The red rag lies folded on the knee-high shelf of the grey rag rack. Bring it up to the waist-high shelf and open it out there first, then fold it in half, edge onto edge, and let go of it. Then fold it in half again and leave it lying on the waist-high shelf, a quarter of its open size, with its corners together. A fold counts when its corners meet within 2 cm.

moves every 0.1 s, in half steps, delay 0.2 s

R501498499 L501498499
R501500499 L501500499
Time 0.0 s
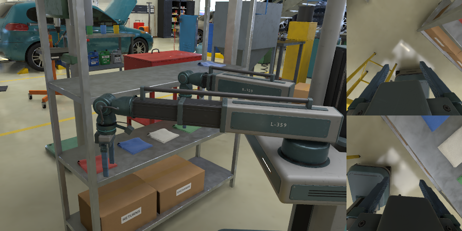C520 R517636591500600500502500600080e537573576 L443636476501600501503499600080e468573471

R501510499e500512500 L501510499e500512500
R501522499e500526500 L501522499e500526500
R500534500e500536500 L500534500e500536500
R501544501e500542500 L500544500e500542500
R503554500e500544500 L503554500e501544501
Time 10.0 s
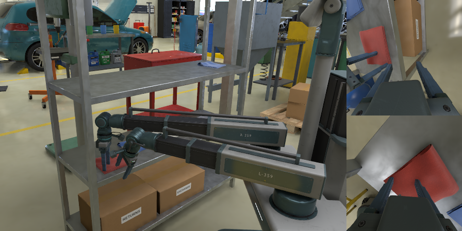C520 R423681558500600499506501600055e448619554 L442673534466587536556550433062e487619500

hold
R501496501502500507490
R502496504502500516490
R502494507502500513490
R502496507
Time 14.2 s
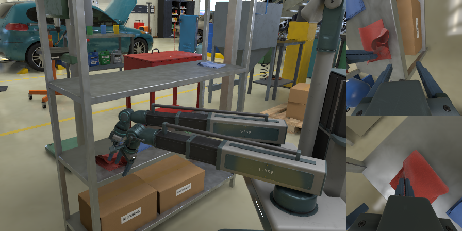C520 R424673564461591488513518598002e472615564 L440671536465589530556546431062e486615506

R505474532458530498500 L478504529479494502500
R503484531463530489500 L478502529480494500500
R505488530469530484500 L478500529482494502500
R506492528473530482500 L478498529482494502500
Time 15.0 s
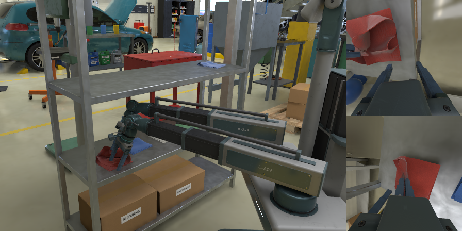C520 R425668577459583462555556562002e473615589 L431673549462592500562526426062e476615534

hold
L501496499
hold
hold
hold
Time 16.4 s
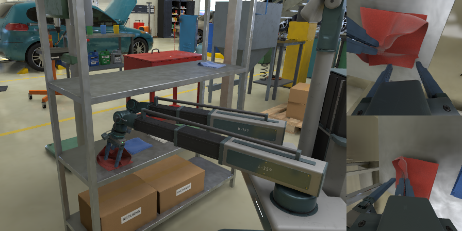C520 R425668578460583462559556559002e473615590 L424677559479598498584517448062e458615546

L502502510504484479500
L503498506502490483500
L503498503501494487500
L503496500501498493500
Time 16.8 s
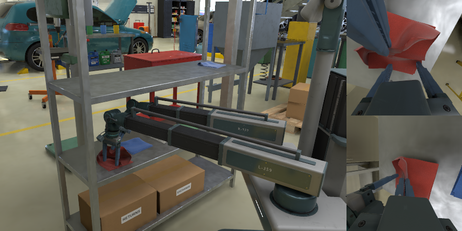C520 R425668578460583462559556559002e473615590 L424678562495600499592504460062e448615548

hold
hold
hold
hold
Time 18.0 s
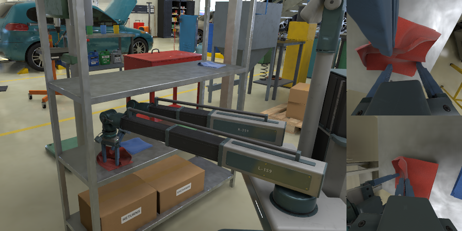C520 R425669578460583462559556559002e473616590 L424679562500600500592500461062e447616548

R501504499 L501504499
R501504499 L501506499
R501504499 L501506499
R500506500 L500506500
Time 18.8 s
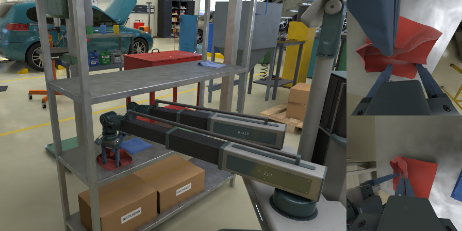C520 R425671578460583462559556559002e473619590 L424682562500600500592500461062e446619548

hold
hold
R501496499
R501494499
L501494499
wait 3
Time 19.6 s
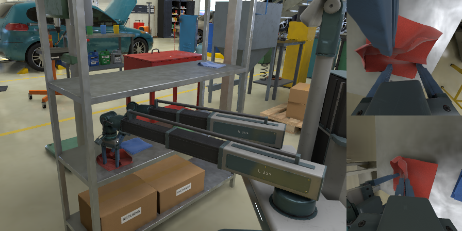C520 R425671577460583461559556559002e473618590 L424681562500600500592500461062e447618548

hold
R501496499
hold
hold
hold
L501498499
hold
hold
hold
hold
R501498499
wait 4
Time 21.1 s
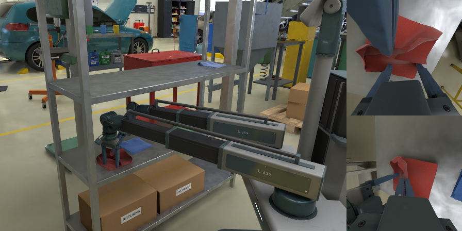C520 R425671577460583462559556559002e473619590 L425682562500600500592500461062e447619548

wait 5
L500496500490500504500
L500494500482500507500
L500494500486500506500
hold
hold
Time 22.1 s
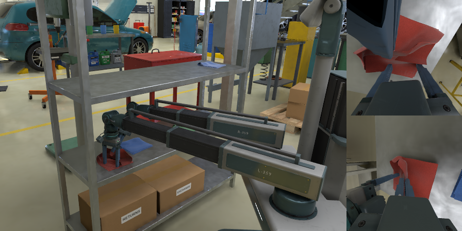C520 R425671577460583462559556559002e473619590 L424681562497600491592500461062e448619553

L499496501500500500490
L497496500500500500490
L496496502500500500490
L496496502
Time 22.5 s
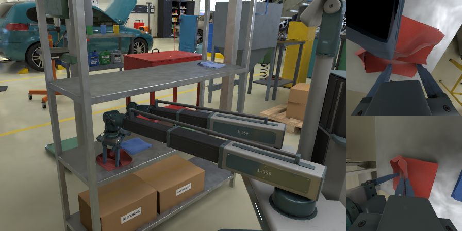C520 R425671577460583462559556559002e473619590 L424681562497600491592499461062e448619553

L496496502499500501490
L496496502500500503490
L496496502501500501490
L497496500500500500490
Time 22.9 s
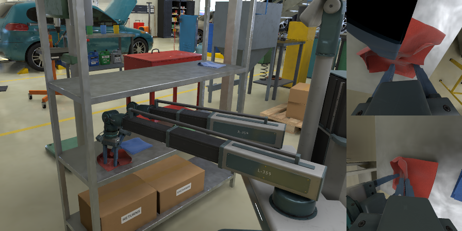C520 R425671577460583462559556559002e473619590 L423681563496599491592500461042e447619554

L497496500500500500490
L500496500500500500490
hold
L500496500500500503490
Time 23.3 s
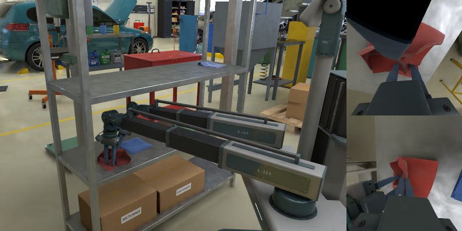C520 R425671577460583462559556559002e473619590 L422681563496600491592500461023e447619554

L500492500499500518490
L501486499499502533494
R501494499 L501482499495502531494
L500482497492500523495
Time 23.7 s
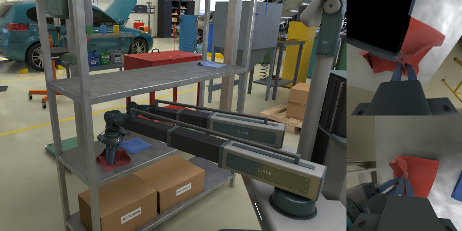C520 R425671577460583462559556559002e473619590 L423681563484598490591511460004e454619554

L500484500493500516500
L501486499495500514500
L501490499
hold
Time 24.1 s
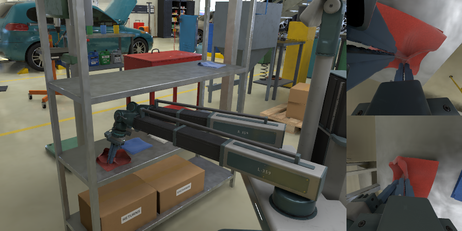C520 R425671577460583462559556559002e473618590 L422678563471594485589521460002e461618556

hold
hold
R515496490503510503500 L513498490509510503500
R534496479504522504500 L526498478518524504500
R559492468500536503500 L543494461527536504500
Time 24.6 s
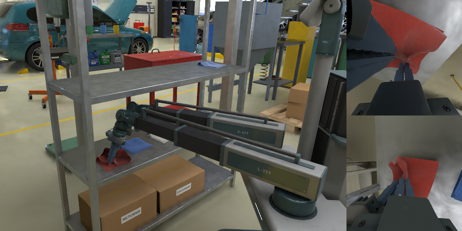C520 R426671577458583463560556557002e475619588 L423678562469594488587523457002e464619554

R574494460496548499500 L551492449528542502500
R585498454486554489500 L555494445520538497500
R587504456476556479500 L553498445508532491500
R587510461471558472500 L547502448503526489500
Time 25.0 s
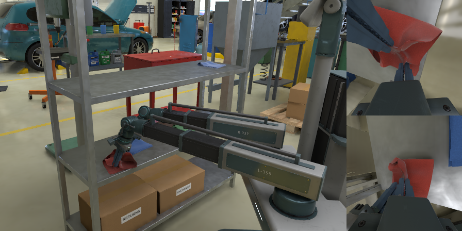C520 R441671568450583475576556532002e496619574 L433678552468594514573533440002e475619530

R590512464471560469500 L543504450501520487500
R594516474472560468500 L541506451502512480500
R599516484474560464500 L543508452504506473500
R603518496477560461500 L543506455499504466500
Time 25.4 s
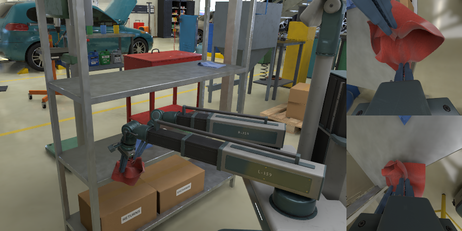C520 R461674561458588478590540484002e510619565 L443679542481596520566528430002e478619517

R606516508482558461500 L540502458498504462500
R604514522487554465500 L536498465496504463500
R598510533492548470500 L531494471497502469500
R576506534497536477500 L521492481495502479500
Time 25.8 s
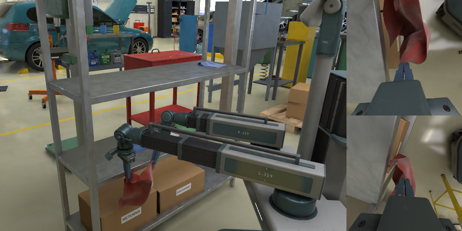C520 R483678562474594479581510442002e523619565 L451680533507598520569509428002e470619509

R551504524498524484500 L512494487497502486500
R526502514501512493500 L507496493
hold
hold
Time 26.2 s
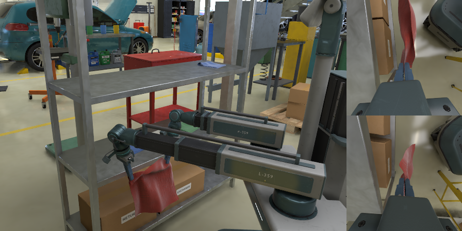C520 R495679568481597482568500427002e529619567 L454679530519597518568500427002e466619508

L500496500
hold
hold
hold
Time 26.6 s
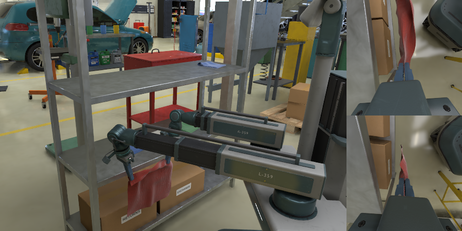C520 R495679568481597483568500427002e529619567 L454679530519597518569500427002e467619508

R501494499 L500494500
R501490499 L500490500
R501484499e499486501 L501484499e500486500
R500476500e499480501 L503476500e500480500
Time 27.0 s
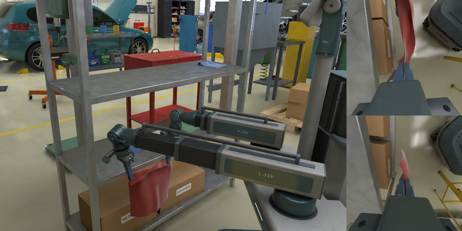C520 R495679568481597483568500427002e529618567 L454679530519597518569500427002e466618508

R501470501e499472501 L501470499e500472500
R503464500e499468501 L501464499e500468500
R501458499e499462501 L501458499e499462499
R501452499e499458501 L501452499e497458500
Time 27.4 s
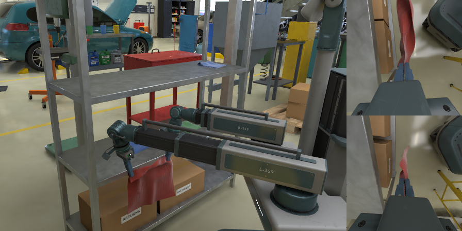C520 R495673568481597483569500427002e529612567 L454673530519597518569500427002e467612508

R501446499e500456503 L501446499e496456499
R501442499e503456506 L501440499e494456497
R501440499e502456504 L500440500e494456497
R501440499e500456503 L501440501e496456499
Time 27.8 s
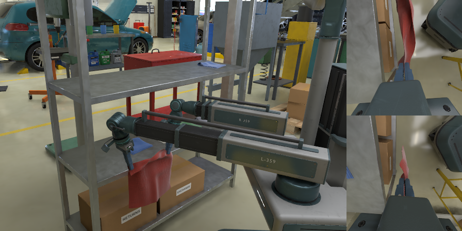C520 R495663568480596482569500427002e530603567 L454663530519596518569500427002e466603508

R500442500e500456503 L503440500e499456499
R500442500e499456501 L503442500e500456500
R503444500e499456501 L501444499e500456500
R503442500e501456501 L501440499e497456500
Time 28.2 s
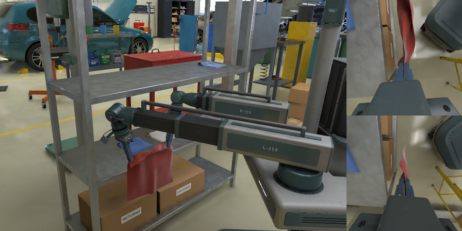C520 R495653568480596481569500427002e530593568 L454653530520596519569500427002e466593508

R501440499e500456503 L501440499e496456499
R501440499e499456501 L501440499e497456500
R501442499e499456501 L501440499e497456500
R501440499e499456501 L501440499e497456500
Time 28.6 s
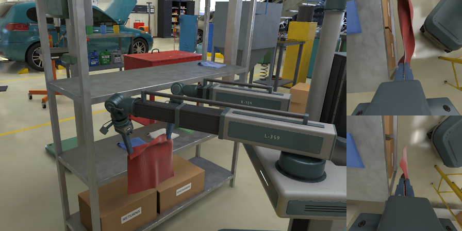C520 R495643568480596481569500427002e530583568 L454643530520596519569500427002e466583508

R501444499e499456501 L503442500e499456501
R501442499e499456501 L503442500e499456501
R501442499e500456503 L501442499e497456500
R501440499e500456503 L501440499e496456499
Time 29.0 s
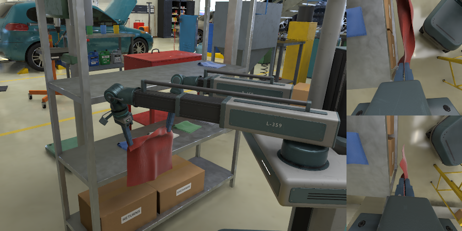C520 R495633568480596482569500427002e530573568 L454633530520596519569500427002e466573508

R503440500e500456503 L501440499e496456499
R503444500e499456501 L501442499e499456501
R501442499e499456501 L501442499e499456501
R501442499e499456501 L503442500e499456501
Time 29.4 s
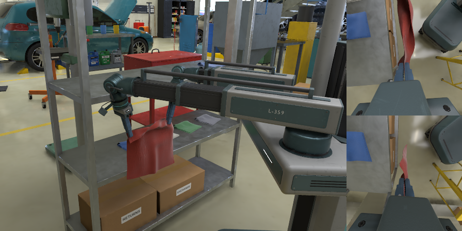C520 R495623568480596482568500427002e530563568 L454623530520596519569500427002e466563508

R501442499e499456501 L503442500e497456500
R501444499e499456501 L501442499e497456500
R501440499e500456503 L501440499e496456499
R501442499e500456503 L501442499e497456500
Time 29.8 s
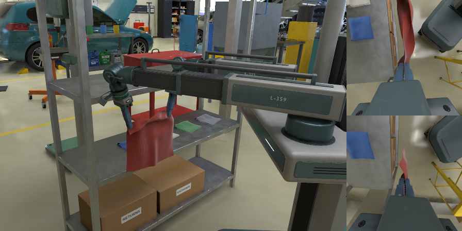C520 R495613568480596482569500427002e530553568 L454613530520596519569500427002e466553508

R503440500e500456503 L501440499e497456500
R503444500e499456501 L501444499e499456501
R501442499e499456501 L501440499e497456500
R501442499e499456501 L503442500e497456500
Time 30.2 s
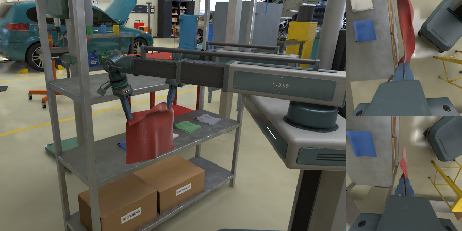C520 R495603568480596482568500427002e530543568 L454603530520596519569500427002e466543508

R501442499e499456501 L503442500e497456500
R501444499e499456501 L503444500e499456501
R503442497e499456501 L501442499e497456500
R503442497e500456500 L501442499e497456500
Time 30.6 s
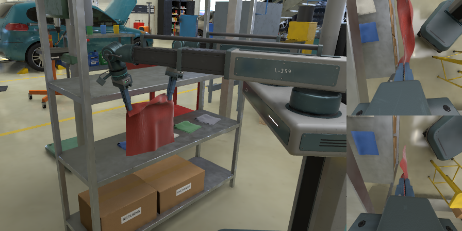C520 R495593568480596482569500427002e530533568 L454593530520596519569500427002e466533508

R503446500e499456501 L501446499e500456500
R503454500e494456500 L501452499e503456503
R501462499e496464499 L501462499e503464503
R501472499e497474500 L503472497e501474501
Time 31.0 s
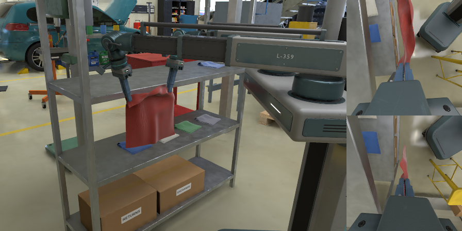C520 R495583568481597482569500427002e530523567 L454583530519597518569500427002e466523508

R501482499e499484501 L503482497e500484500
R501488499e499492501 L501488499e499492499
hold
hold
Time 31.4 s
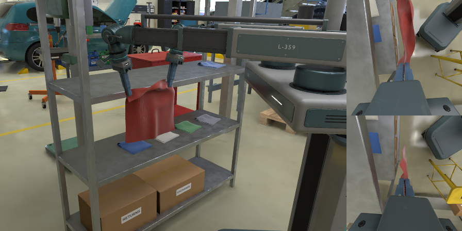C520 R495579568481597483569500427002e529519567 L454579530519597518569500427002e467519508

hold
hold
hold
R503494500 L503492500
R504492498
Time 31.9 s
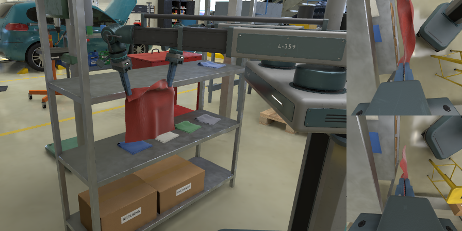C520 R495579568481597483569500427002e529519567 L454579530519597518569500427002e466519508

hold
R501496499 L503496497
hold
hold
